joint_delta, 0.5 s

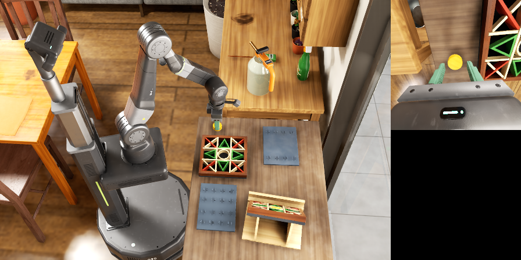R joints -16 29 109 0 43 31, 434 37 866, 0 0 -100, -26 -96 0, 54. Torso joints 405. Base. Camera 205 -1106 2343, 7 60 -79, 98 -18 -6

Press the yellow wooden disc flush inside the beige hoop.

R497530509500464503460 B500500500
